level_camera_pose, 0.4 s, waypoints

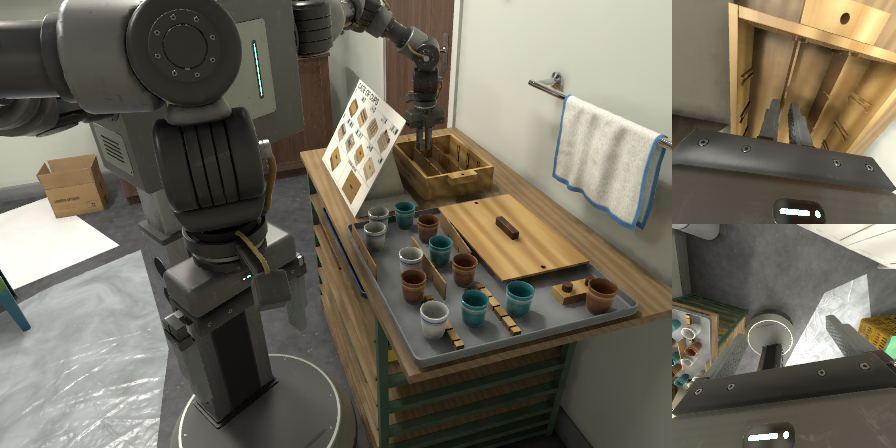R -108 359 347, 0 100 0, -70 0 -72, 110. L 236 625 1438, 0 100 0, 97 0 25, 14. Base. Camera 718, -3 53 85, 100 7 0
R473590337500600500430500428110 L559656609500600500597500525014 B500500500

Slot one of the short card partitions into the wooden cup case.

L563646595500600500597500525014
